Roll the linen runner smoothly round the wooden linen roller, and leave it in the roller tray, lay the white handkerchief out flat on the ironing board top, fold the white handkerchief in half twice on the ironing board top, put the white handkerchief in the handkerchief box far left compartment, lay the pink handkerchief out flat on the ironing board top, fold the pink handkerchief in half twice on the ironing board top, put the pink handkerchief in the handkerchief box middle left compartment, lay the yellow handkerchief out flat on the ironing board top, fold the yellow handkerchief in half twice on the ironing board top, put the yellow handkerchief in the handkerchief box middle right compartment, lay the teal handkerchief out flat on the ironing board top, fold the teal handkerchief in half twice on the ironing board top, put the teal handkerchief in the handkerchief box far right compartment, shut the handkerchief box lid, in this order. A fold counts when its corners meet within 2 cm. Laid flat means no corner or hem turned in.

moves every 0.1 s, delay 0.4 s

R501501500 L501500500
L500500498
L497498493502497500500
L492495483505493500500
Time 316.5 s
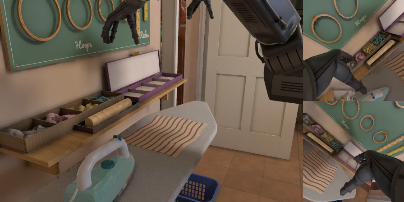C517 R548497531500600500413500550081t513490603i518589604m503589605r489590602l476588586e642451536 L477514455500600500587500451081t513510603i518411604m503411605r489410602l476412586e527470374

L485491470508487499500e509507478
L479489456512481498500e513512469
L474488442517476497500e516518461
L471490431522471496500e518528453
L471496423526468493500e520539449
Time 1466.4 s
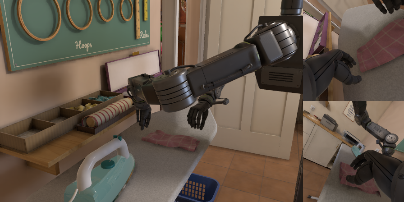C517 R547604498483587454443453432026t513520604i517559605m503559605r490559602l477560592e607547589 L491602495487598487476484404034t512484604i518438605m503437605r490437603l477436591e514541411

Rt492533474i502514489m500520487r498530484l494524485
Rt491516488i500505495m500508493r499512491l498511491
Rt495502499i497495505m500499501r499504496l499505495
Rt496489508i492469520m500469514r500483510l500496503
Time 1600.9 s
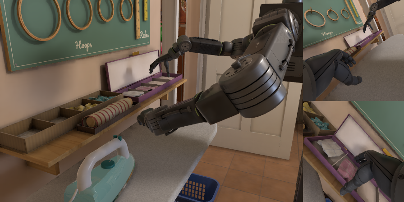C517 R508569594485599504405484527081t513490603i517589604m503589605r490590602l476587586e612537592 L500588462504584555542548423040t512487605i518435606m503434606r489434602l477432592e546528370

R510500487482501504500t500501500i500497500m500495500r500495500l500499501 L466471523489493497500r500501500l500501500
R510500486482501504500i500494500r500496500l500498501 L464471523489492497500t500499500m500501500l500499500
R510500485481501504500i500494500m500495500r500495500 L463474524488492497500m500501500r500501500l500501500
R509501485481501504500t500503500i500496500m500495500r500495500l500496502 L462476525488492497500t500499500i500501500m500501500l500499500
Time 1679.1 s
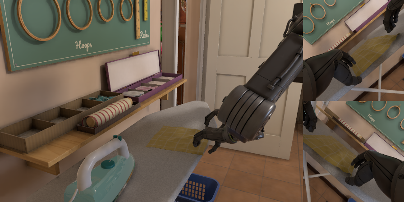C517 R564612512459591504413459528037t512515604i518564606m503564606r489564602l476566592e641562567 L547612469471591529576541450039t512486604i518435605m503435605r489434602l477433592e550547383

R501512499 L501511500
R500513500t500495500 L501512500499500500500
R501513500 L501513500
R501510500 L501510500
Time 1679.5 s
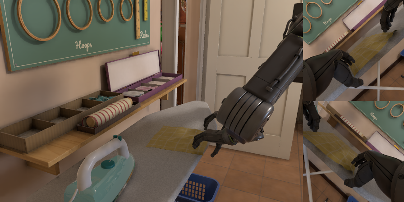C517 R564615512462592505412462527053t513507605i518572606m503573606r489573603l477575591e641563566 L548614469472592526577538448057t513496605i518425606m503426605r489425603l477424591e550548385

hold
hold
hold
hold
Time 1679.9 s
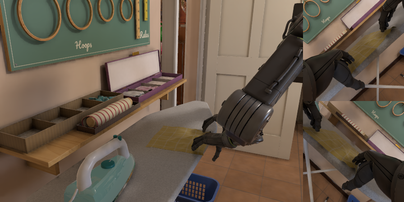C517 R564618512462593505411462527066t513500605i518578606m503578606r489579602l476579590e641564564 L548618470472593526577537448066t513500604i518422605m503422605r489421602l477420590e550550386

L500501500
R500501500
R500502500 L500502500
hold
R500502500
R500502500 L500502500
R501502500 L501502500
R504502499
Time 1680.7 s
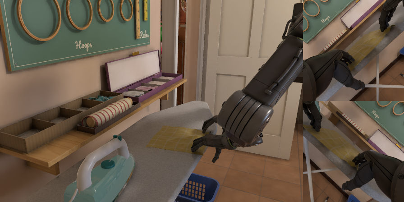C517 R564619512462592505411462527066t513500605i518578606m503578606r489579602l476579590e641564564 L548619470472593525577537448066t513500604i518422605m503422605r489421602l477420590e550550386

R506503498 L502502499
R507503498 L503502498
R507503498 L503503498
R508503498m500497500 L503503498
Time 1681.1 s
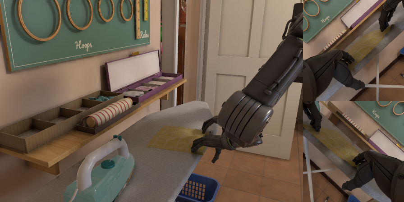C517 R564620512462592505411462527066t513500605i518578606m503579606r489579602l476579590e641565564 L548619470472593525577537448066t513500604i518422605m503422605r489421602l477420590e550550386

R508504498i499499500 L503502498
R508504497m500496500 L504502498
R508504497i499498500m500495500 L504502498m500504500
R508504497i500497500m500493500 L503503498
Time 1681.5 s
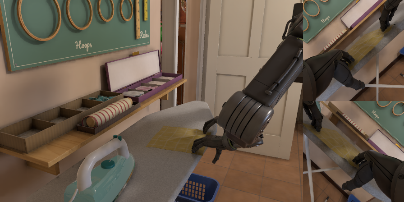C517 R566620511462592505412462527068t513500605i518580606m503582605r489579602l476579590e642565563 L549620469472593526577538448067t513500604i518421605m503419605r489421602l477420590e551551386

R508504497m500492500 L503503498
R509504497i500496500m500491500 L503503497i500502500m500505501
R509505497m500491500 L504502497m500506501
R509505497i500496500m500490500 L504503497m500507501
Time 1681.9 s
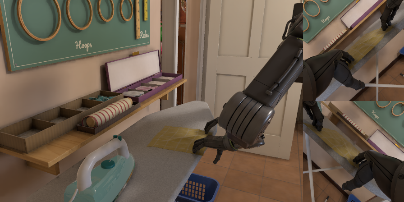C517 R567620510462592505412462527070t513500605i517581605m503583605r489579602l476579590e643565563 L549620469472592526577538448068t513500604i518420605m503419605r489421602l477420590e551551386

R508505498i500496500m500489500 Lm500508500
Ri500495500 Li500502500m500509500
Rm500488500 Lm500510500
Rm500487500 Li500502501
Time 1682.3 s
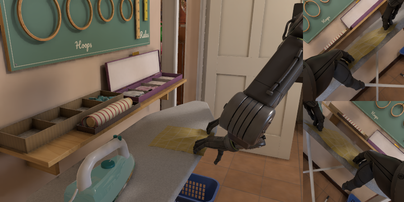C517 R569620510461592506412461527069t513500605i517580605m503583605r489579602l476579590e644566563 L550620468472592526576538448068t513500604i518421605m503418605r489421602l477420590e551551386

Ri500496501m500486500 Li500502501m500510500
Lm500511500
Rm500485500 Lm500511500
hold
Ri500495501m500485500 Li500502500m500511500
R503499498m500484500 L501499499m500511500
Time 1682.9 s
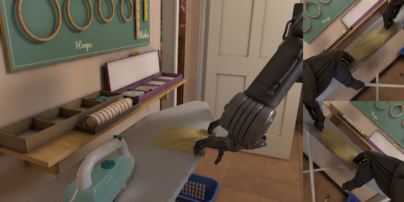C517 R570620510461592506412461527068t513500605i518579604m504582605r489579602l476579590e645566563 L550620468471592526576538448067t513500604i518421605m504419605r489421602l477420590e552551385

R505490498m500489501l500499500e510501500 L501493499m500508500
R506486497503496498500t500503500i500497500m500496500r500495500l500496501e514501501 L501491499i500501500m500506500
R505485498507490498500t500499500i500501500m500499500r500498500e516499503 L501493499500500500500t500499500m500504500l500501500
R505487498511484499500t500501500m500503500l501498501e511495507 L501496499500500501500m500498500
R504490499513481499500i500499500m499500500r500499500l500500501 L501499500500501502500m500497500r500501500l500501500
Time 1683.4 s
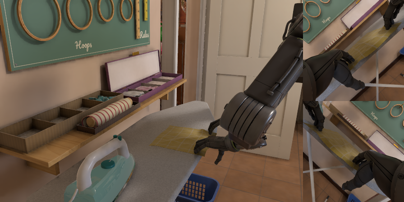C517 R571620509461592506412461527066t513500605i518577605m504579605r489579602l476579590e645566563 L550619468471592526576538448065t513500604i518423606m504422605r489421602l477420590e552551385

R505492499515480499500i500500499m500499500r500496500l500499501 L501500500500501502500t500499500m500496500
R505494500515480499500t500507501i500497500m500498500r500497500 L501501500500501502500t500499500m500498500
R506495500515480498500t500502500l500499500 L501501500500500502500e504503498
R505496501515480498500r500499500l500499500 L501501500500500502500t500499500l500501501
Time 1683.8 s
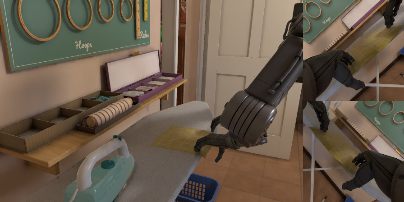C517 R572615509462592508409461515063t513500605i518576606m504575605r489577602l477576591e649566564 L550617467471592526576538448062t513499604i518423606m504426605r489421602l477421590e551550384

R505496501515480498500t500506500i500495500m500498500 L501500500500500502500i500501500m500501500r500501500l500500501
R505496502515479499500t500500499i500498500m500498500r500498500l500500499 L501500499501500503500t500499500i500501500l500501501
R505497503515479499500t500503500i500498500m500498500l500501499 Li500501500r500502500e507503496
R505497502515479499500t500501500i500498500r500497500l500500499 L502501499500500502500t500498500m500501500r500501500
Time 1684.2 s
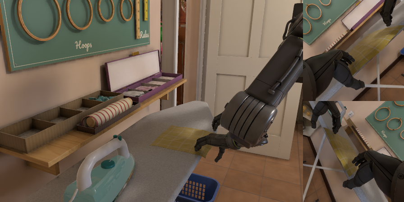C517 R574613509461591516408463486057t513504605i518573606m503573605r489573602l477573592e649561569 L551617468470592526575540447063t513498604i518423606m504423605r489422602l477421590e552550384

R505498502515480498500t500509500i500495500m500497500l499501499 L502501499500501502500t500499500i500501500r500501500
R505498501515480498500t500502500i500498500m500497500r500497500l499502499e489482513 L501500499500501502500t500499500m500501500
R505499501515480498500t500502500i500499500m500498500l499501499e488482512 L501500499500501502500i500501500r500501500l500501500
R504499501515480499500m500499500l499504499e487482511 L500500499500500502500t500499500m500501500
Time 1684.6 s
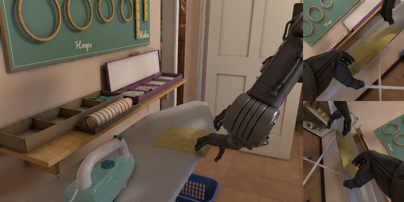C517 R575612510458589521413467464052t513506605i518571606m503572605r489572602l478570593e648558572 L551617468468591526574542447061t513498604i518424605m504424605r489424602l477423591e553551384

R504501500514481502500m500499500l499501498 L501501499501500502500i500501500r500501500e505503497
R505502500514483507500i500499500r500499500l499504499 L501501499501500502500t500498500m500501500l500501501e507503496
R505503500513485511500t500503500i500498500l500499499 L501501499501500502500t500499500i500501500r500501500l500502501e507503496
R506504499513486514500t500500499i500499500m500499500l500500499 L501501498501501502500t500499500m500501500l500501501
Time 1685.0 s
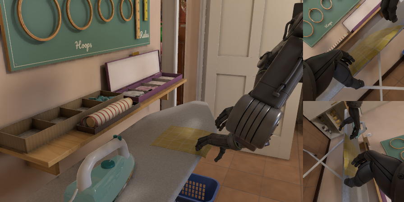C517 R576611510455586526422477441045t513510605i518568606m503569605r489569602l478568593e645552576 L551617467466590526573543447059t513497604i518425605m504425605r489424602l477423591e554551383

R505504499512487515500t500504500i500498500m500498500r500499500l500498499 L500501499501501502500i500501500r500501500
R505505499512487516500t500501500i500499500r500499500l500501500 L500502499501501502500t500499500m500501500
R505505500512487516500i500500499l500499500 L500501499502500502500t500496500i500501500r500501500
R505506500512486516500i500499500m500499500r500499500 L500501499t500498500m500501500
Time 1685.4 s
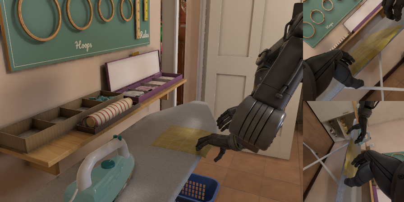C517 R577611510444578529436482425043t513512605i518566606m503568606r490568602l477570592e644549578 L551617467464589527572545447057t513495604i518426605m504426605r489425602l477425592e556552382

R505506500513486516500r500499500l500498500 L500501500502500502500t500499500i500501500r500501500
R505506499513486516500t500501500m500499500r500499500 Lm500501500
R504505499513487516500m500499500r500499500l500499500 L500502500501501502500i500502500m500501500r500502500l500501500
R504505499512487516500m500498500r500498500e499501500 Lt500499500i500501500r500501500l499500500
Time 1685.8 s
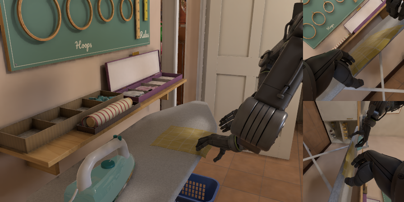C517 R577611510428564529450483415040t513513605i518565605m503566606r490567602l477569592e647551577 L551617467463588529571547447054t513493604i518426605m504427605r489426602l477426592e556552381

R503505499512487515500m500499500l500499500 L501502499501500502500i500501500m500501500r500501500l500501500
R503506500512486516500t500501500i500499500m500499500 Lr500501500l499497499
R502507501512486516500l500499500 L500501500502500502500i500501500m500501500l499498499
R502507502512486516500 Lt500499500m500501500l499496499
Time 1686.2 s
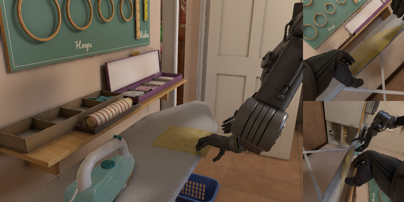C517 R578612510415546525466488407039t513514605i518565606m504565606r490566602l477567592e650551577 L550617467461587530570549447053t513493604i517428605m504428605r489427602l478427592e557553381

R502506501515487512500 L500501500502501502500t500496500i500501500r500501500l499499499
R501506501518489507500 L500502500t500499500
R501505500521490503500 L499502500502501502500t500497500i500501500m500501500r500502500l500501499
R500505501523491501500 L499502500502501503500t499500500r500501500l500497499
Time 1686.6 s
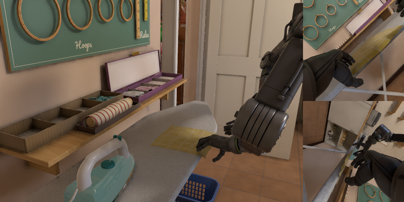C517 R579613510406528517481495402037t513514605i517564606m504564605r490565602l477566592e649552577 L550617467460586531569551448051t513492604i517429605m504429605r489428602l477429593e557553381

R500505500523491500500 L499502500t500497500i500501500r500502500l499499499
R500505500524491500500 L499503501502500503500t499500500r500501500l499498499
R500505499524491500500 L498503501502500503500t500498500i500501500m500501500r500502500l499500499
R499504499524491500500 L498504502502500503500t500492500i500505500m500503500l499499498
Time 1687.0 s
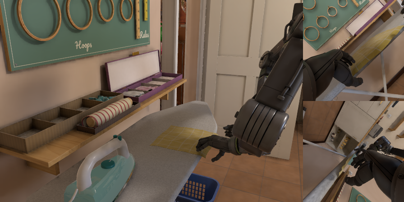C517 R579614510402518510493513401037t513515605i517564606m504564605r490565602l477566592e647551577 L550617467458585533567553448048t513490604i517429605m504429605r489430602l478431593e557553382

R498504499523491500500e488493503 L497503502502501503500t500500501i500503500l499496498
R498504499523491500500 L498503502502501502500t500495500i500503500r500501500l499500498
R497503499523491500500 L497503501502501502500t500503500i501500500m500501500l500500499e505503499
R498504500524491500500 L498502501502500502500i500501500m500501500r500501500l500502500e507504498
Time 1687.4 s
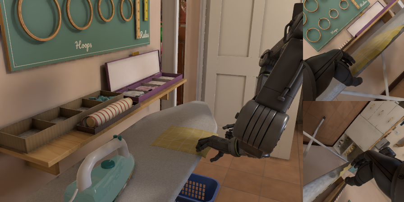C517 R579616510401516505502538407037t513515605i517564606m504564605r490565602l477566592e648550578 L549618467456583535565556449046t513488604i517430605m504430605r490431602l478432594e558554382

R498503500524493500500e478493500 L498502501502500503500m500501500r500501500e506504498
R498503499525495500500e480497497 L498501501t500501500m500502500r500502500l500501500e504503499
R498503498525497500500e483501495 L498501501502501502500m500501500r500501500
R497503498525497500500e483503493 L498500501502501502500t500499500i500501500m500501500r500501500l500501500
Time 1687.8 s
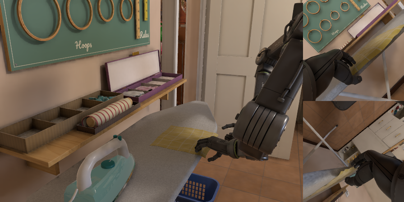C517 R578617509401515499510559420037t513515605i517564606m504564605r490565602l477566592e644548579 L548618468454581537564559450040t513485605i518434605m504433605r490432602l477431592e558555382

R498503498525498499500e485505492
R497503499525498499500e487507491 L499501501501500502500m500501500r500501500l500501500
R497502499525498499500e488510490 L499501501501500502500
R497502499524498500500e490512488 L499501501502501502500t500499500i500501500m500501500r500501500l500501500
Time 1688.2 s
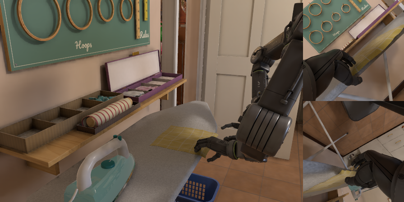C517 R577617509401515498513577438037t513515605i518564606m504564605r490565602l477566592e637546578 L547618469452579539562561451041t513487605i517434605m504434605r490434602l477432592e560556382

R497501498524498500500e488513487 L499500501
R496501498524499500500e484511485 L498500501502501502500i500501500m500501500r500501500l500501500
R495501498524499500500e484512483
R494501498524499500500e488515482 L499501500501500502500t500499500
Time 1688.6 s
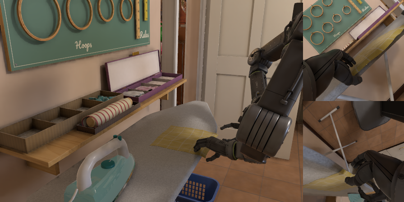C517 R576618509401516500515591461037t513515605i518564606m504564605r490565602l477566592e633548576 L547618469451578540560563451039t513487605i517435605m504435605r490434602l477433592e560556382

R495502498519499500500e494514485
L500501499501500501500
R499501499506500500500
hold
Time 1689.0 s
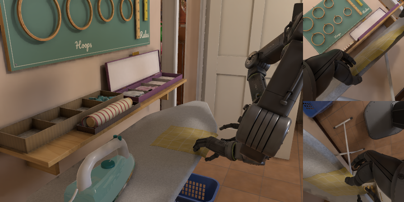C517 R574618509401516502515598485037t513515605i518564606m504564605r490565602l477566592e629551572 L546618469450576542559565452037t513486605i517436605m504436605r490435603l477434592e560556382

hold
hold
hold
R500501501
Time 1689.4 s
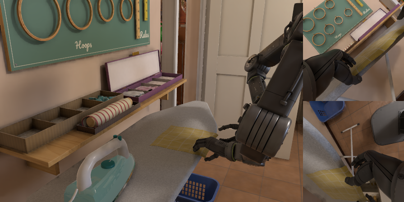C517 R573618508401516503516599499037t513515605i518564606m504564605r490565602l477566592e627555568 L546618469449575542558566453037t513485605i517436605m504436605r490435603l477434592e560557383

R498500502 L500500501
R496500504e504500502 L499500502
R494500504500500501500e506501502
R494501504e507502502 L498500502500500501500
R494501504e506502501 L498500502
R494500503e504501501
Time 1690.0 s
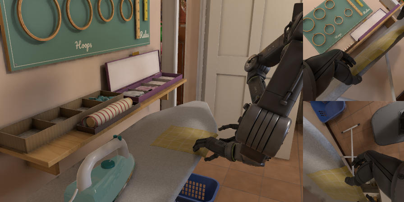C517 R573618509401516504516599499037t513515605i518564606m504564605r490565602l477566592e627555568 L546618469449575542558566453037t513485605i517436605m504436605r490435603l477434592e560557383

R494500503500499501500 L499499502500500501500
R495498503 L500497502
R497497502 L500495501
R499495502 L500494501
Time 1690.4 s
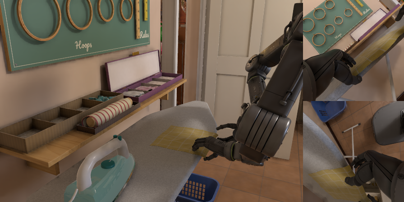C517 R571618510401515504515599499037t513515605i518564606m504564605r490565602l477566592e629555569 L545618470449575542558566453037t513485605i517436605m504436605r490435603l477434592e560557383

R500494501 L501494500
R500494501 L502494500
R500493500 L502494500
R500493500 L501494500
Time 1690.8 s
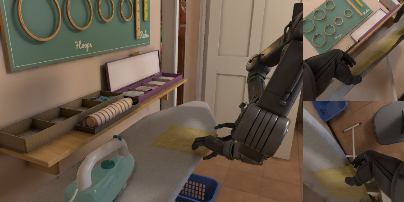C517 R569617511401514503514599499037t513515605i518564606m504564605r490565602l477566592e629555569 L545617470448574542557567453037t513485605i517436605m504436605r490435603l477434592e559557383

R501493500 L500494500
R501493500 L500494500
R500493501 L500494500
R499494501 L500494500
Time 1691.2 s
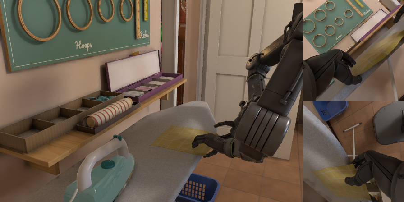C517 R569615511401514503514599499037t513515605i518564606m504564605r490565602l477566592e629554570 L545615470448574542557567452037t513485605i517436605m504436605r490435603l477434592e559556382

R499495501 L499495500
R498496501 L498496500
R498496501 L498497500
R498497502
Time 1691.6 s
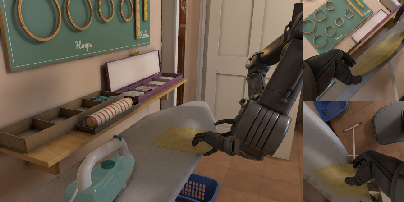C517 R569613511401514503514599499037t513515605i518564606m504564605r490565602l477566592e629553571 L545613470448575542557567453037t513485605i517436605m504436605r490435603l477434592e559555382

hold
R499500501 L500500500
hold
hold
